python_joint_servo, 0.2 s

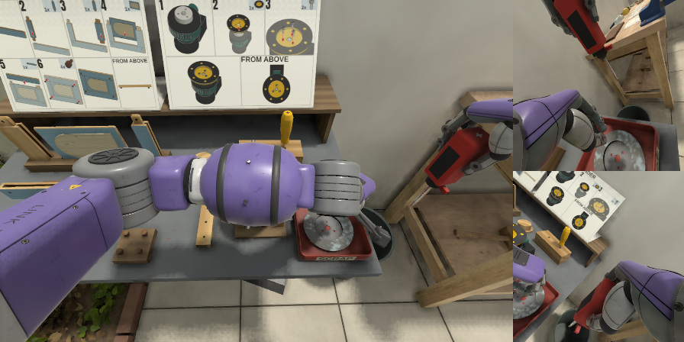R joints 97 95 -74 125 79 -57 22, 415 -348 268, 0 0 -100, 98 21 0, 35, tips 14 21 124, 19 71 125, 4 72 125, -12 62 120. L joints 83 4 -90 101 29 -68 57, 396 -199 117, 5 -5 -100, -71 70 -7, 1, tips 15 -39 124, 24 -55 125, 6 -55 125, -10 -41 62. Torso joints 477. Base. Head 0 50. Camera 140 0 562, 64 0 -77, 0 -100 0
right.servo_j([1.701, 1.649, -1.298, 2.182, 1.382, -0.996, 0.388])
right.gripper.move(0.035)
right.move_thumb(0.014, 0.021, 0.124)
right.move_index(0.019, 0.071, 0.125)
right.move_middle(0.004, 0.072, 0.125)
right.move_ring(-0.012, 0.062, 0.120)
left.servo_j([1.446, 0.070, -1.572, 1.757, 0.511, -1.187, 0.997])
left.gripper.move(0.001)
left.move_thumb(0.015, -0.039, 0.124)
left.move_index(0.024, -0.055, 0.125)
left.move_middle(0.006, -0.055, 0.125)
left.move_ring(-0.010, -0.041, 0.062)
torso.move(0.477)
base.move(0.000, 0.000, 0.000)
head.move(0.001, 0.880)

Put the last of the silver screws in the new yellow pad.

right.servo_j([1.702, 1.648, -1.296, 2.183, 1.382, -1.000, 0.390])
right.gripper.move(0.021)
right.move_thumb(0.019, 0.063, 0.107)
right.move_index(0.020, 0.045, 0.116)
right.move_middle(0.005, 0.056, 0.119)
right.move_ring(-0.012, 0.061, 0.119)
left.servo_j([1.531, 0.093, -1.502, 1.838, 0.620, -1.269, 0.979])
left.gripper.move(0.000)
left.move_thumb(0.015, -0.041, 0.123)
left.move_index(0.023, -0.054, 0.125)
left.move_middle(0.006, -0.054, 0.124)
